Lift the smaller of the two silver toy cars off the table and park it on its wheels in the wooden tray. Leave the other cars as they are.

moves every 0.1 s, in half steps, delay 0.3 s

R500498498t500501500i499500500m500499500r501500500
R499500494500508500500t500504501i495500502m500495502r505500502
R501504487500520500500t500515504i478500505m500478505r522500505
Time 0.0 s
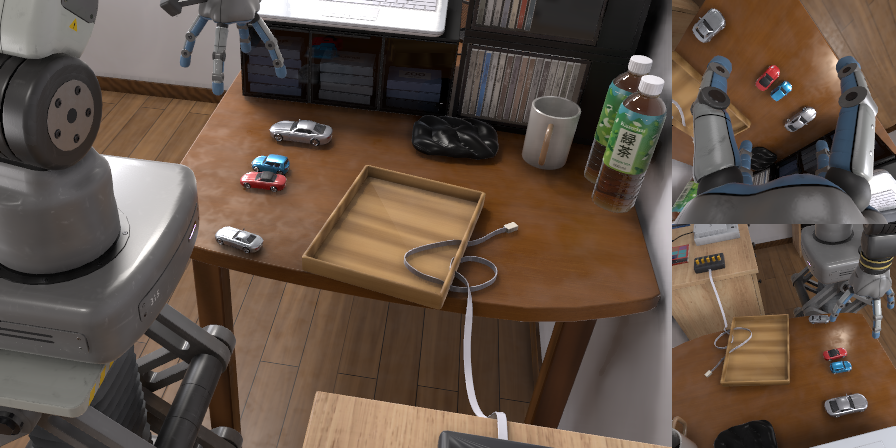C538 R469615489500600500517500599126t500427623i572500623m500572623r428500623e448526431

R502508477500528500500t500504500i496500500m500496500r504500500
R503514464500530500500t500503499i499500498m500499498r501500498
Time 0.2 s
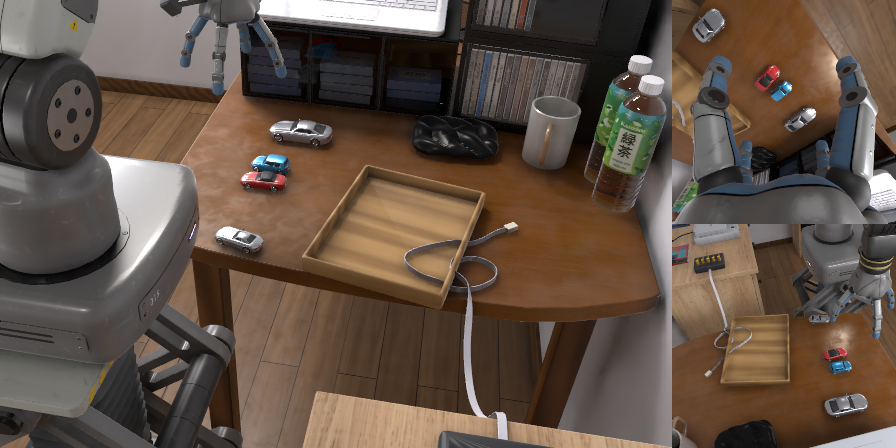C538 R469615488500600500518500598126t500428623i572500623m500572623r428500623e448527431

R502522452500530500500t500502498i504500498m500504498r496500498
R502526442502530500500t500507501i489500501m500489501r511500501
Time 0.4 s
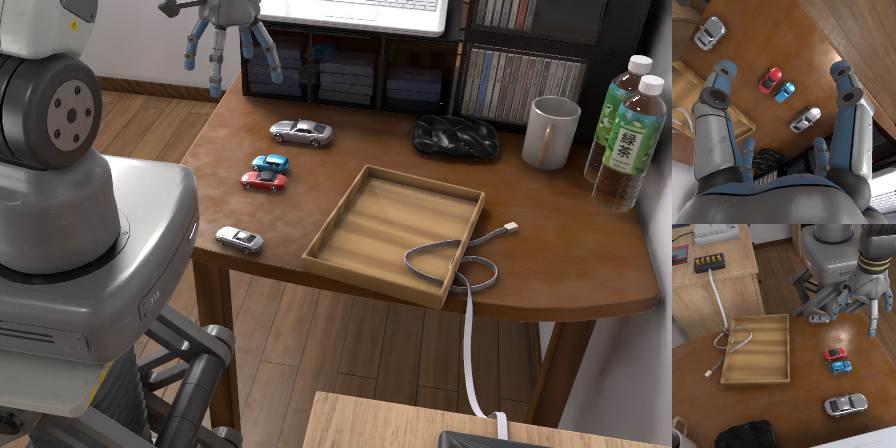C538 R469616487500600500527500596113t500435626i562500626m500562626r438500626e448526431

R502528435500530500500t500502499i498500499m500498499r502500499
R504530435500530500500t500504499i493500498m500493498r507500498
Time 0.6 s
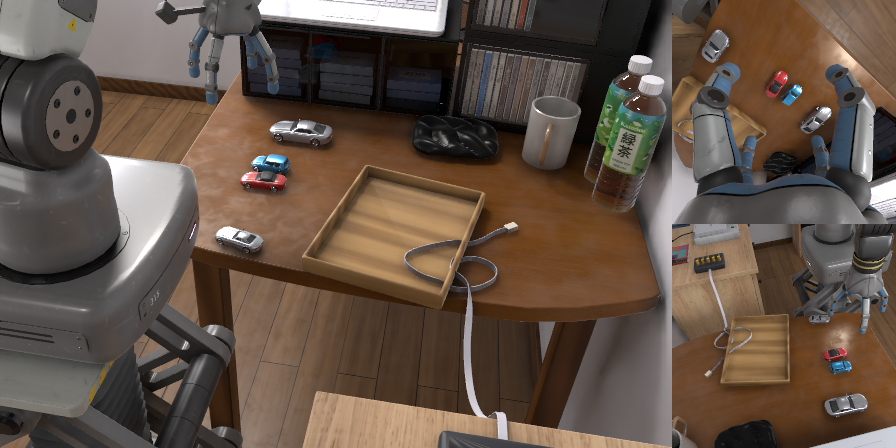C538 R470618483500600500537500593115t500435624i564500625m500564625r436500625e448525429

R504532435500530500500t500508499i495500498m500495498r505500498
R505534437500530500500i492500499m500492499r508500499
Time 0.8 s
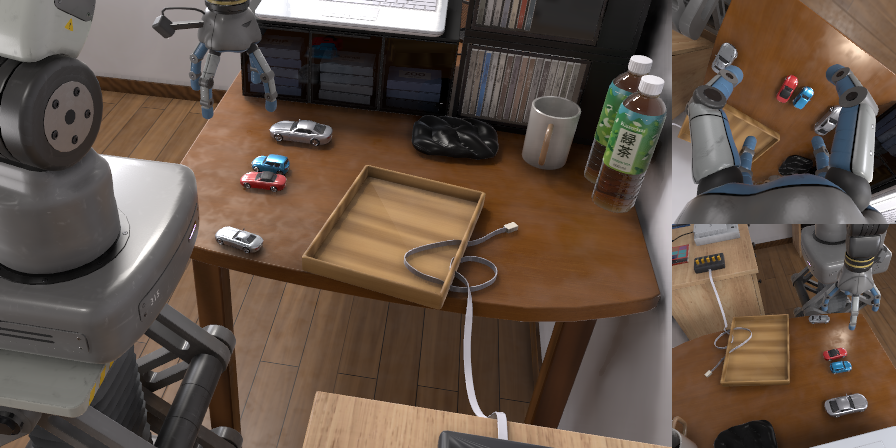C538 R470622476500600500548500588106t500440625i560500625m500560625r440500625e448523426

R507538438500530500500t500508500i490500500m500490500r510500500
R507542438500530500500t500507500i495500500m500495500r505500500
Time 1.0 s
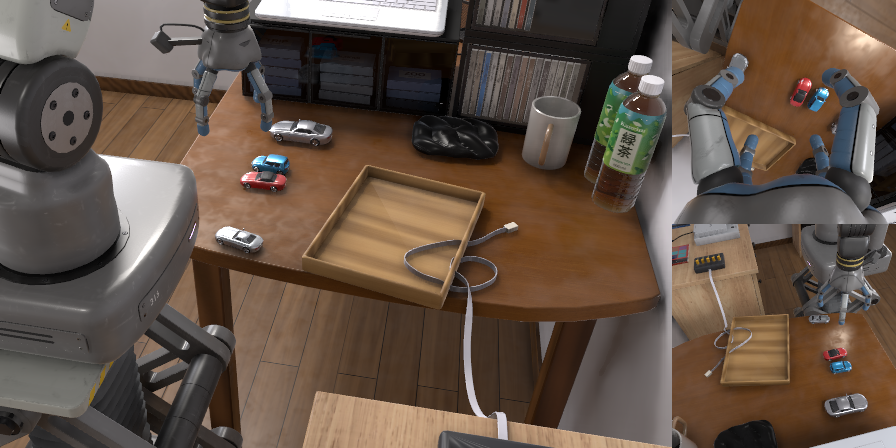C538 R470625469500600500558500582103t500441624i557500624m500557624r443500624e449522424

R506544441498530500500t500506500i490500500m500490500r510500500
R506544443498530499500t500506500i496500500m500496500r504500500
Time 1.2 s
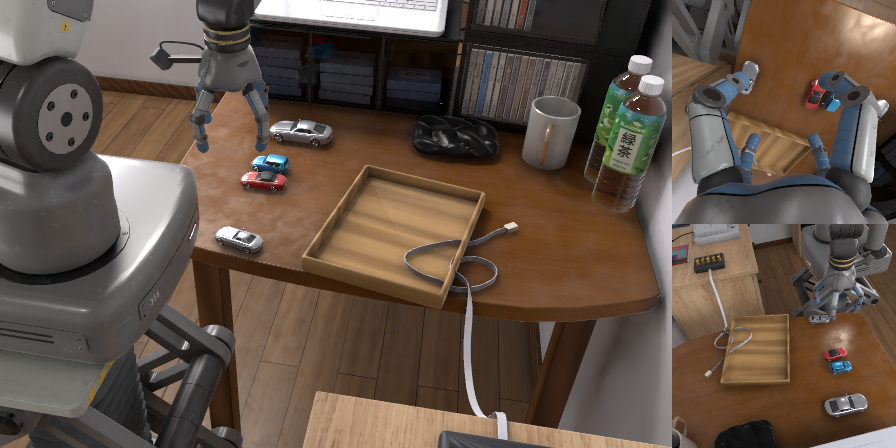C538 R471629463500600501567500575092t500447624i553500623m500553623r447500623e449521422

R505544453500530498500t500506500i495500500m500495500r505500500
R503544464500530500500t500499499i495500499m500495499r505500499
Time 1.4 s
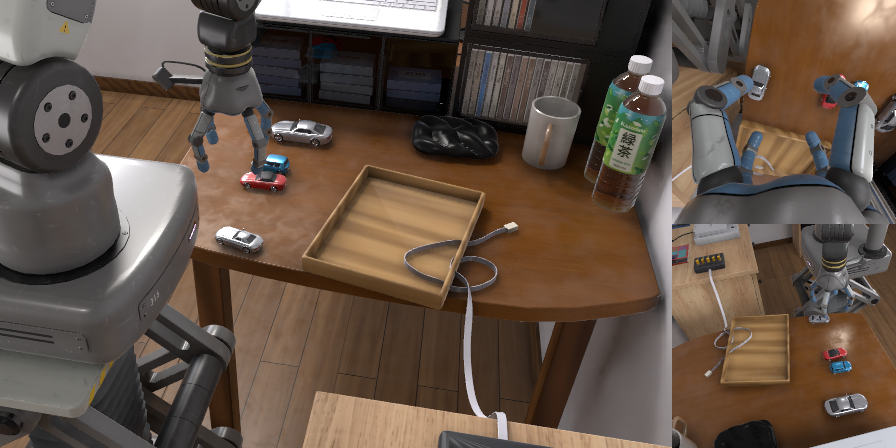C538 R472634456500600500575500567084t500451624i549500623m500549623r451500623e451521421

R502540475500530500500t500511498i477500495m500477495r523500495
R499534482500530500500t500507499i490500499m500490499r510500499
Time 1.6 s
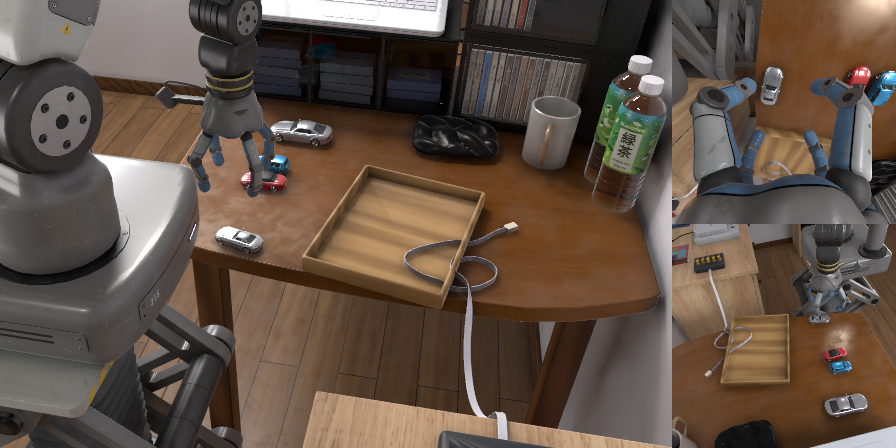C538 R473639450500600500582500558077t500454624i545500623m500545623r455500623e453522422

R499524488500522500500t500519497i479500495m500479495r521500495
R499516494t500497501i511500502m500511502r489500502
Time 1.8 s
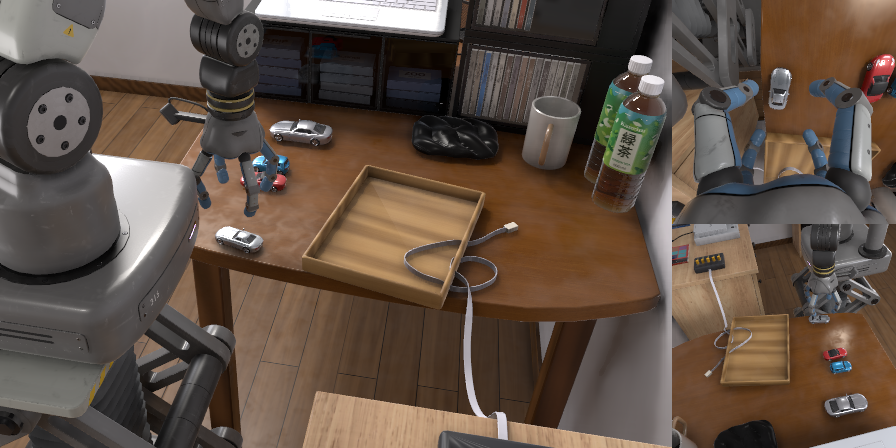C538 R473645447500600500588500548073t500455623i542500623m500542623r458500623e456524423

R500508498
hold
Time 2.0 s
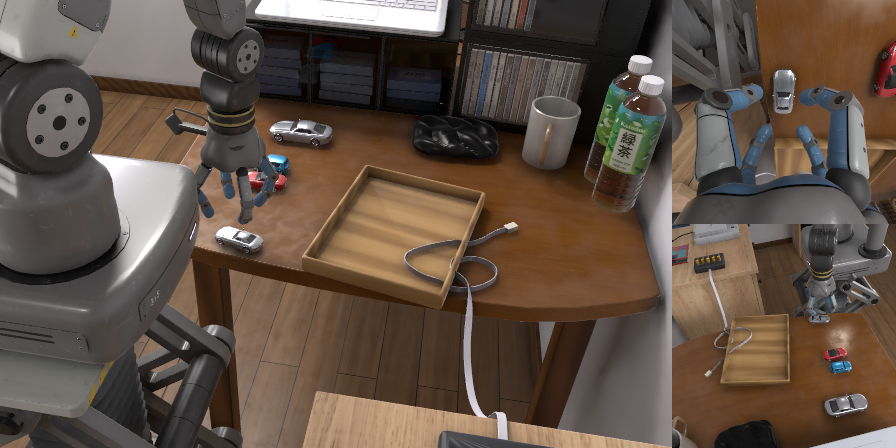C538 R473648445500600500593500538054t500463622i530500621m500530621r470500621e459526425

Rt500495500
Rt500498500
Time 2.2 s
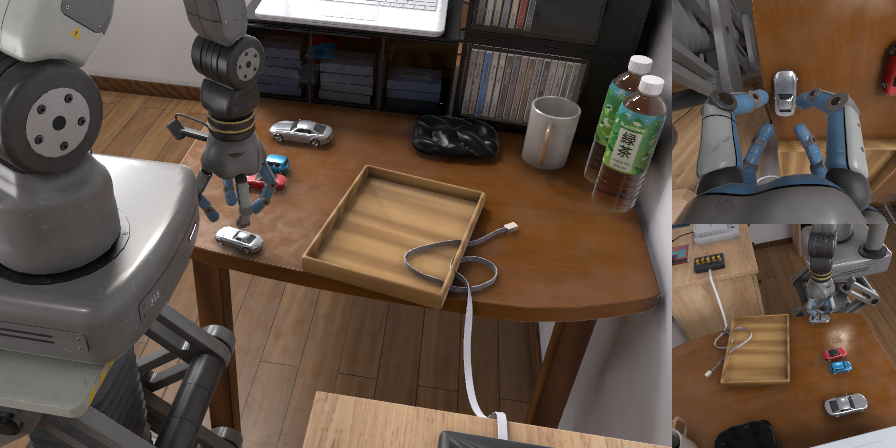C538 R473650445500600500593500536050t500466622i530500621m500530621r470500621e460528427

hold
R498498499
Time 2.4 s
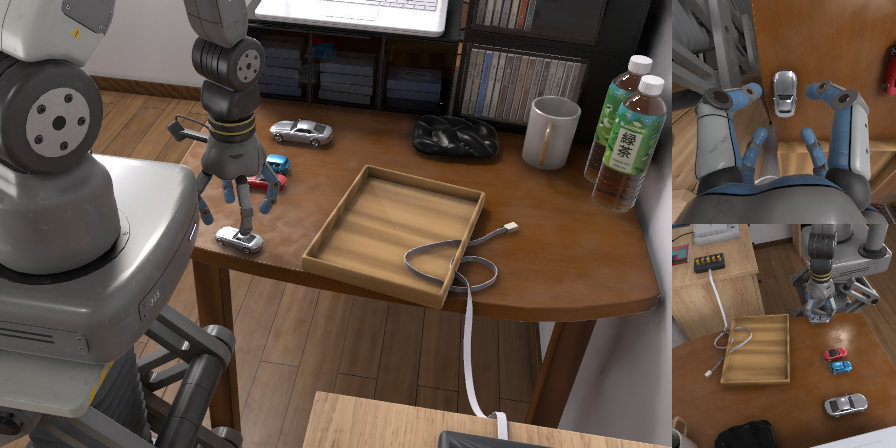C538 R473650445500600500593500536067t500460623i540500623m500540623r460500623e460528427

hold
R497496497
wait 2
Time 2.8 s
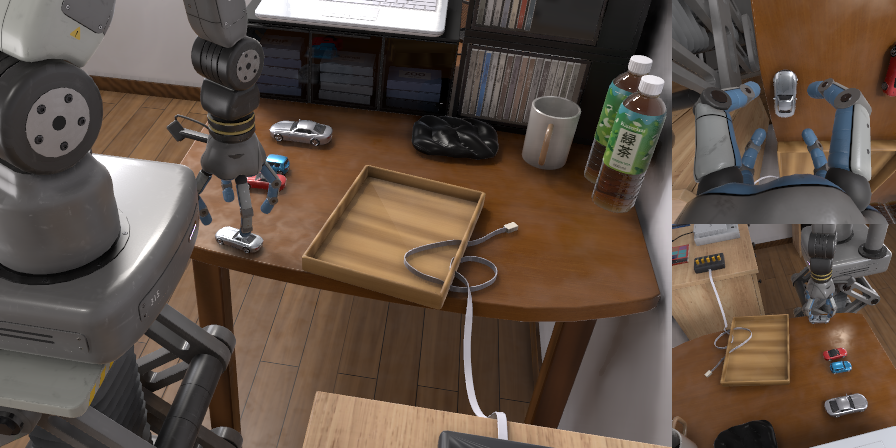C538 R473650445500600500593500536070t500458623i541500623m500541623r459500623e460528427

R498500499
R498510500
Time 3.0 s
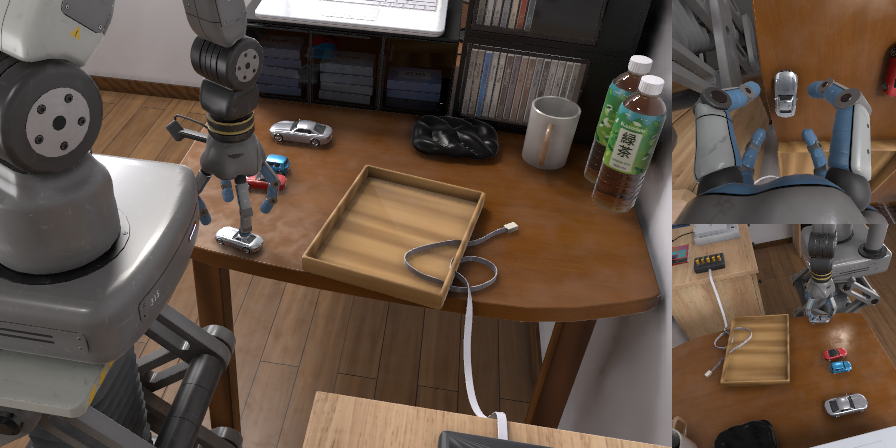C538 R473650445500600500593500536070t500458623i541500623m500541623r459500623e460528427

R500524500500502500500
R500532502
R500534502
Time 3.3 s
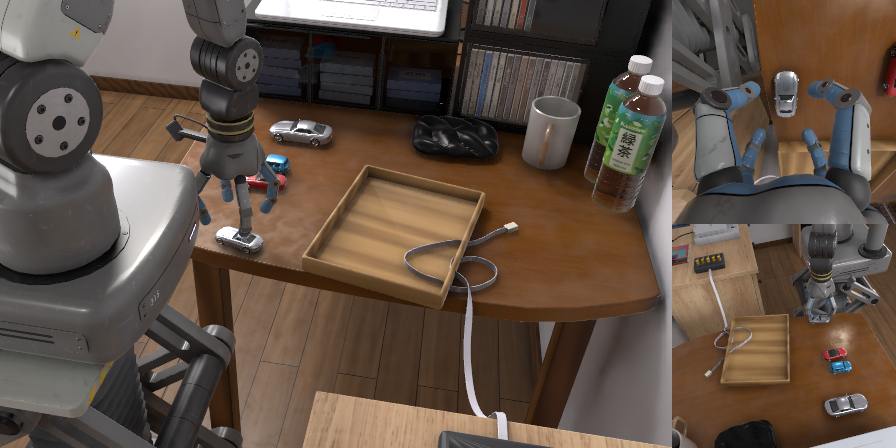C538 R473650445500600500593500536070t500458623i541500623m500541623r459500623e460528427

R498530500
R497524497t500505500i495500500m500495500r505500500
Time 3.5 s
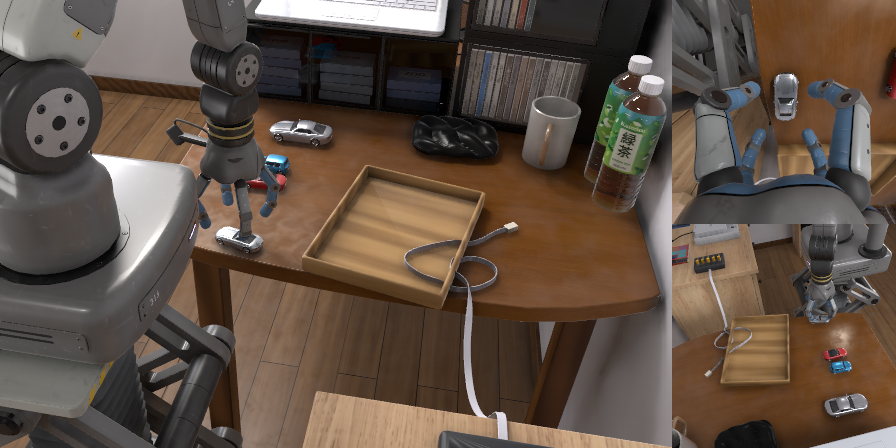C538 R473653445500600500593500536070t500458623i541500623m500541623r459500623e461530429

R497518497
R500510498t500505500i495500500m500495500r505500500
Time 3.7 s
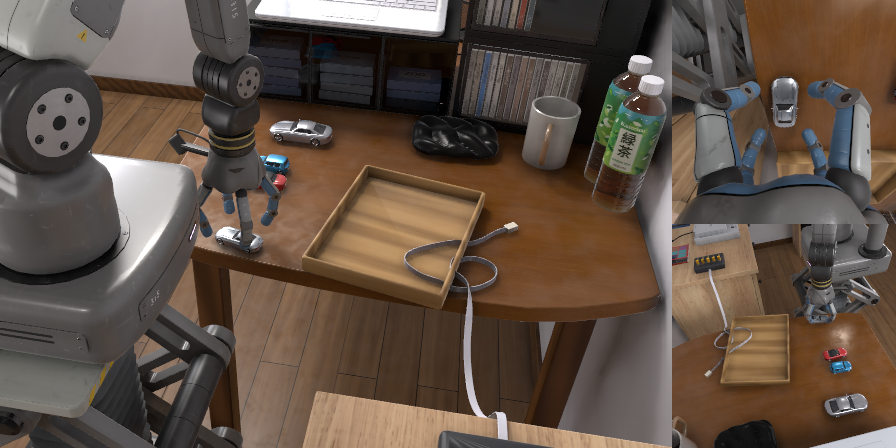C538 R473657446500600499593501536070t500458623i541500623m500541623r459500623e463533431

Rt500505500i495500500m500495500r505500500
Rt500503500
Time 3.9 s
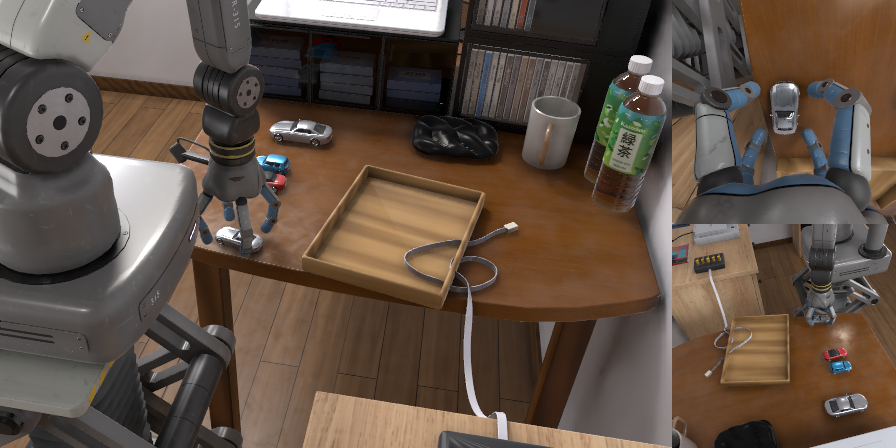C538 R473660445500600499593501536069t500459623i541500623m500541623r459500623e464535433

Rt500506498i491500498m500491498r509500498
Rt500510500i490500500m500490500r510500500
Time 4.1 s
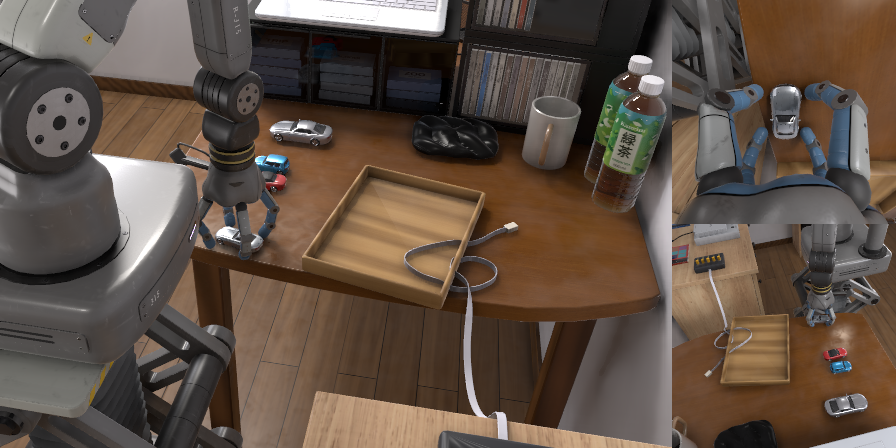C538 R473661445500600500593500536061t500463623i537500623m500537623r463500623e465537434

Rt500512500i489500500m500489500r511500500
Rt500507501i494500501m500494501r504500501
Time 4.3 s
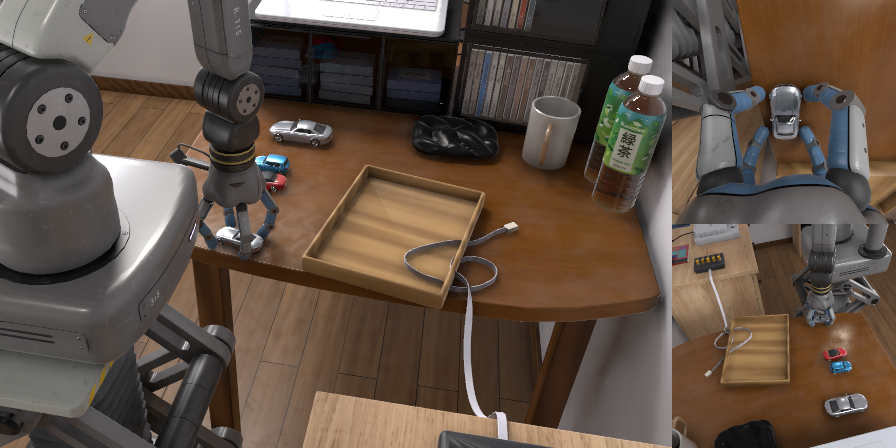C538 R473661445500600500593500536057t500465623i535500623m500535623r465500623e465537434

Rt500499499i497500498m500496498r503500498
Rt500502497i492500496m500491496r509500496
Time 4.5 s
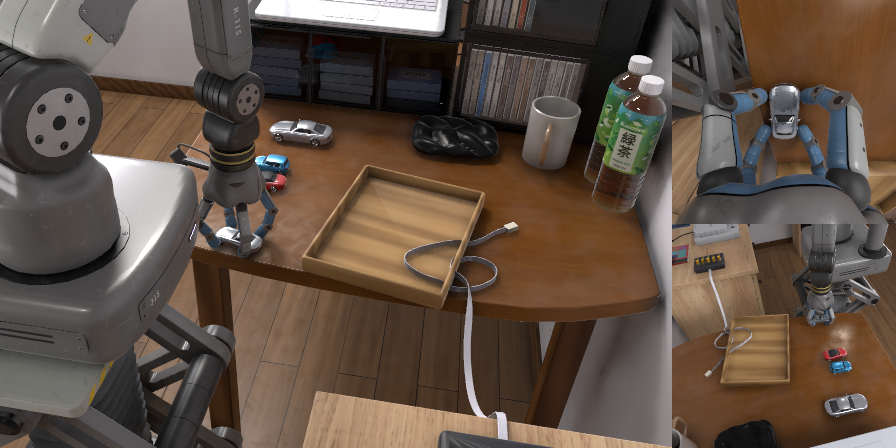C538 R473661445500600500593500536048t500469622i530500622m500530622r470500622e465537434

Rt500506496i489500494m500488494r512500494
Ri490500496m500489496r512500496
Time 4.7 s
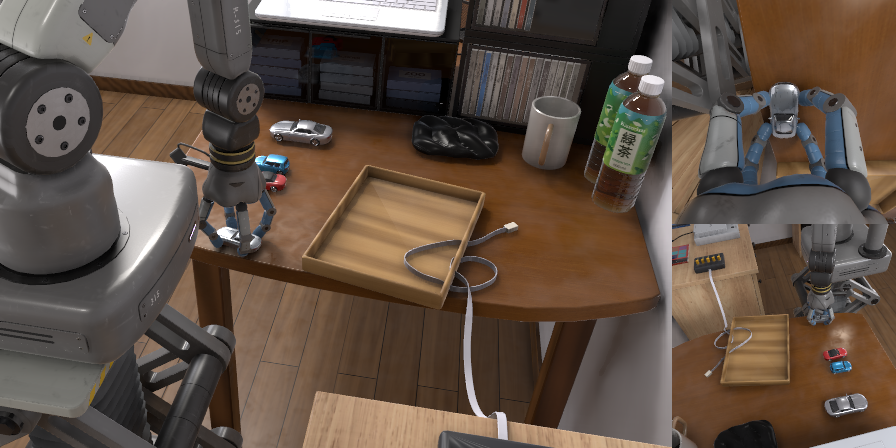C538 R473661445500600500593500536043t500473624i528500624m500529624r471500624e465536434

Rt500506498r511500496
hold
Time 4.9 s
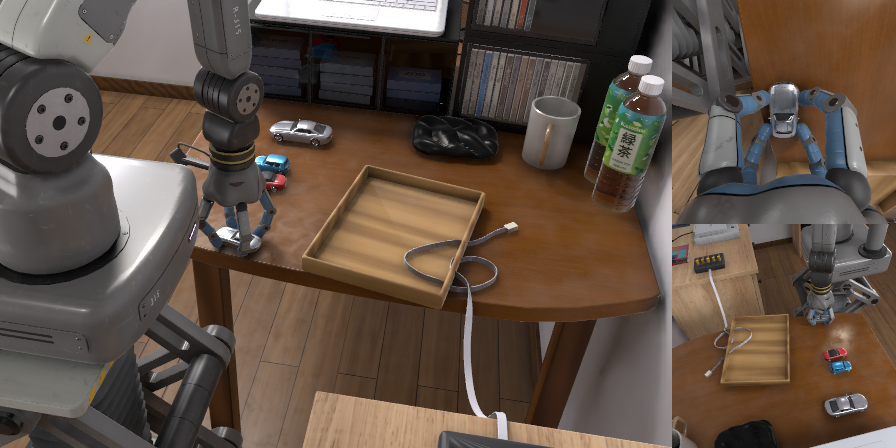C538 R473661445500600500593500536044t500471623i528500623m500528623r471500623e465537434

hold
R500486498
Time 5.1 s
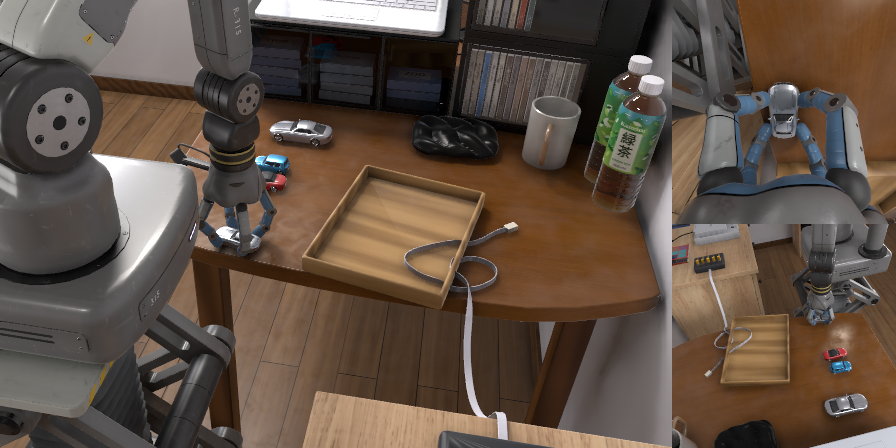C538 R473661445500600500593500536042t500472622i527500622m500527622r472500622e465537434

R502468500
R511446501
R526432506
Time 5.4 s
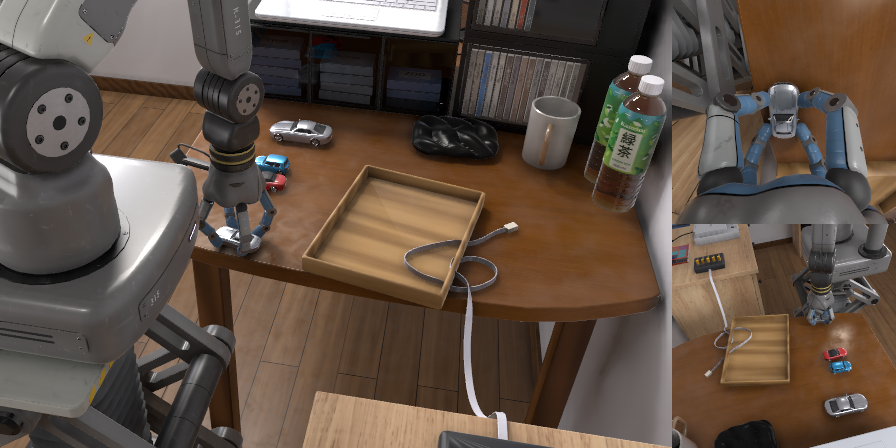C538 R473661445500600500593500536042t500472622i527500622m500528622r472500622e465537434

R557442512
R585460520
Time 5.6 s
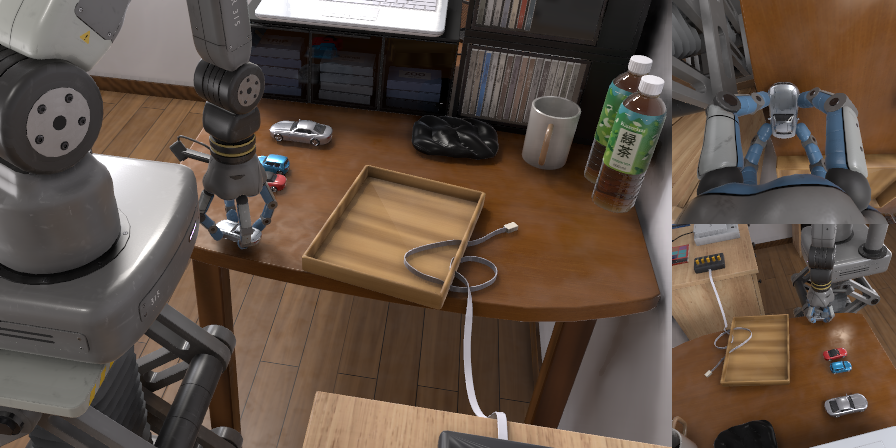C538 R474657446500600500593500535042t500472622i527500622m500528622r472500622e464534432

R600480526
R602494530
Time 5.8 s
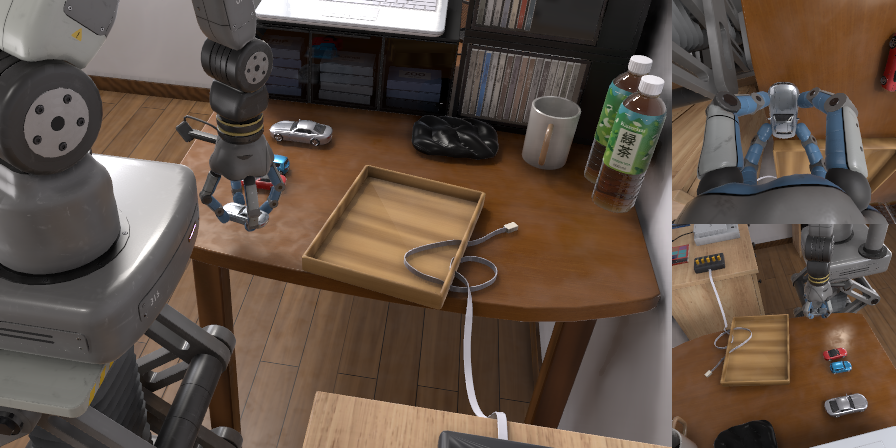C538 R477649447500600500593500536042t500472622i527500622m500527622r472500622e462529427

R605500531
R602500530
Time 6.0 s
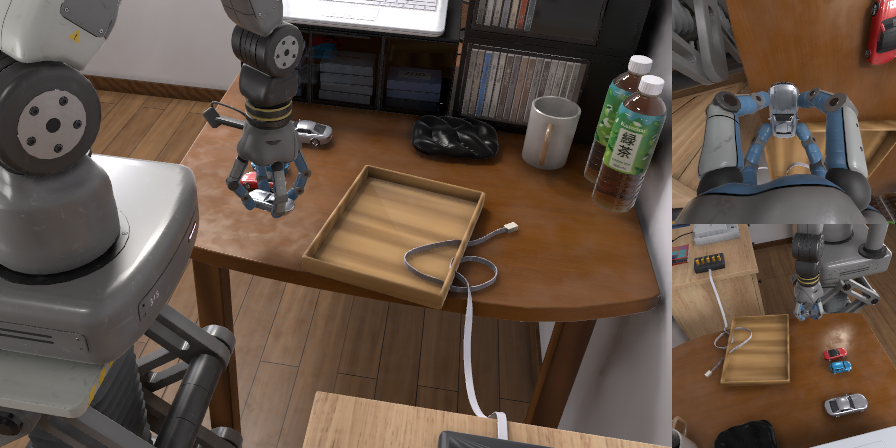C538 R488646449499600500593501535042t500472622i527500622m500527622r472500622e464529425

R599500531
R592500530
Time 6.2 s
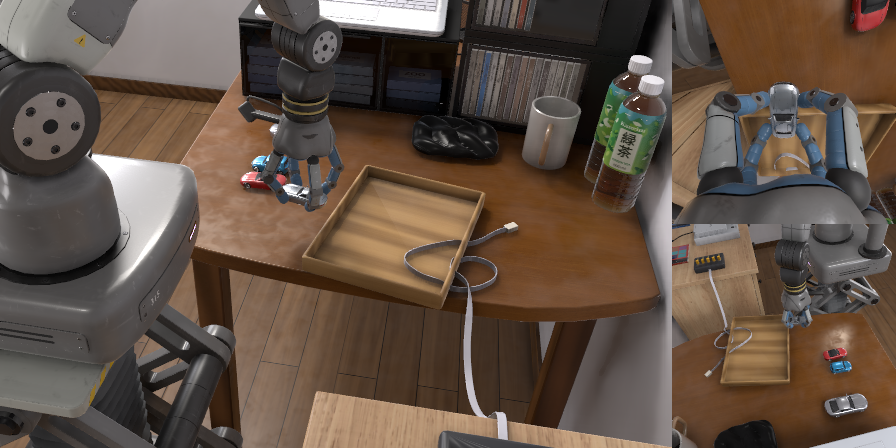C538 R499646453499600500593501536042t500472622i526500622m500527622r472500622e469532425

R584508524
R575520518
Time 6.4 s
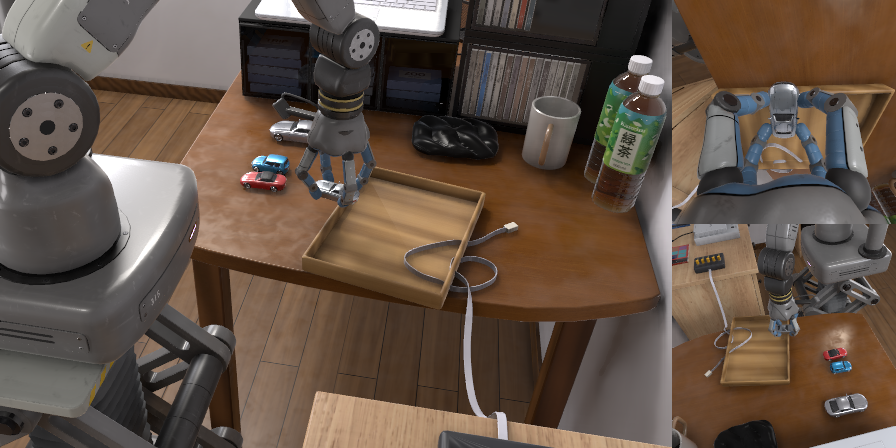C538 R511646456499600499593501535042t500472622i526500622m500527622r472500622e474537426

R552534512
R531542507i492500498m499490497
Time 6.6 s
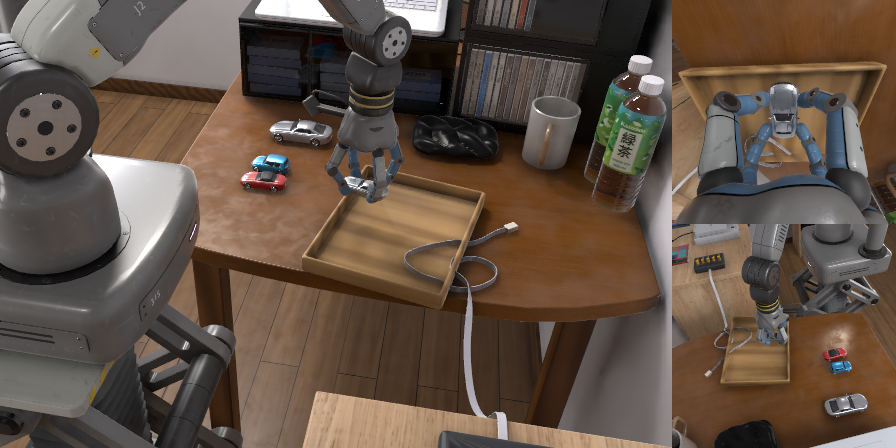C538 R520647460499600499593501536042t500472622i526500622m500527622r472500622e479543427

R515540502m499490497
R504532501501500498500m499490497
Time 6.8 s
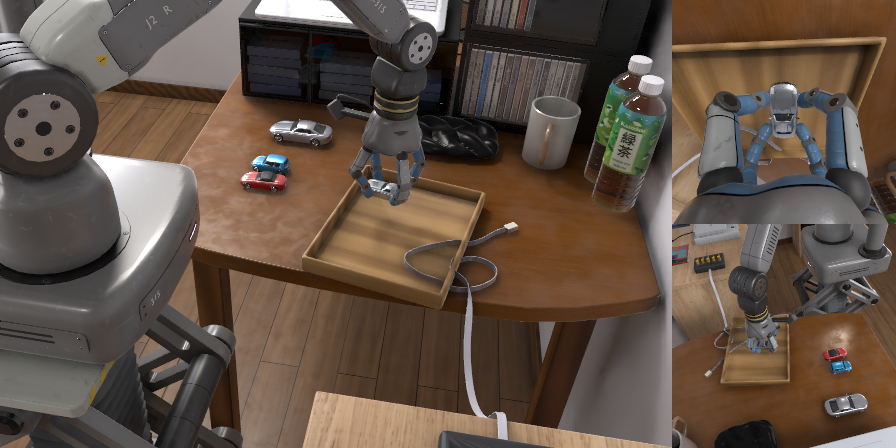C538 R528650461499600499593501536042t500472622i526500622m500527622r472500622e483550428

R498520500m498490496
R498512499m498490496
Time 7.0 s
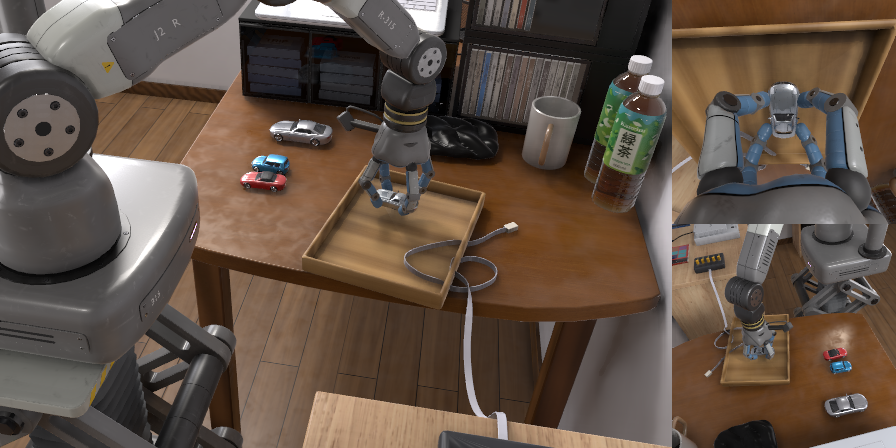C538 R531655462499600499593501535042t500472622i526500622m500527622r472500622e486556429

R498504499m498490496
Rm498490497
